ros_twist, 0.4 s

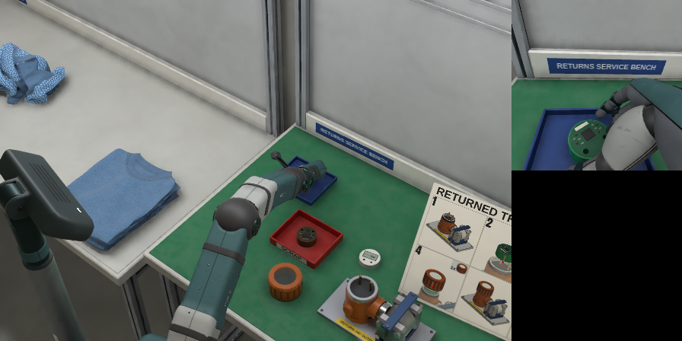R 793 269 32, 22 57 -79, 93 -37 0, 49, tips 15 3 124, 15 90 125, 6 44 74. Base. Camera -387 -685 1570, 51 49 -71, 66 -75 -5

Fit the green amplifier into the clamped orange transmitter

twist: {linear: {x: 0.001, y: 0.001, z: 0.001}, angular: {x: -0.22, y: 0.07, z: 0.17}}
gripper: {position: 0.049}
thumb: {thumb_x: 0.000, thumb_y: 0.000, thumb_z: 0.000}
index: {index_x: 0.000, index_y: 0.000, index_z: 0.000}
middle: {middle_x: 0.000, middle_y: 0.000, middle_z: 0.000}
cmd_vel: {linear: {x: 0.000, y: 0.000}, angular: {z: 0.000}}
